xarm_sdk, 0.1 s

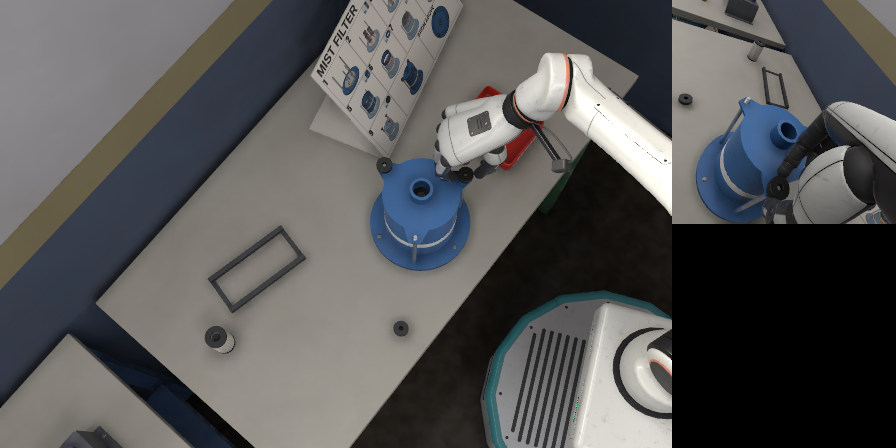R 505 -224 1053, -1 0 -100, 92 40 -1, 16, tips 21 40 177, 22 92 178, 9 62 105, -14 57 93, -30 55 84. Camera 474 298 2308, 18 -27 -95, -95 -29 -9
arm.set_servo_cartesian([504.6, -224.1, 1052.8, -179.5, -0.4, 113.4])
arm.set_gripper_position(100)
arm.move_thumb(21.5, 39.6, 176.8)
arm.move_index(21.5, 91.9, 177.6)
arm.move_middle(8.7, 61.9, 105.2)
arm.move_ring(-14.1, 57.0, 93.4)
arm.move_little(-30.5, 55.4, 84.3)

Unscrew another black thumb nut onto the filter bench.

arm.set_servo_cartesian([504.9, -223.9, 1054.2, -179.8, 0.5, 103.9])
arm.move_thumb(21.3, 39.7, 176.8)
arm.move_index(21.2, 92.3, 177.6)
arm.move_middle(8.7, 62.3, 105.6)
arm.move_ring(-14.1, 57.0, 93.6)
arm.move_little(-30.4, 55.4, 84.4)
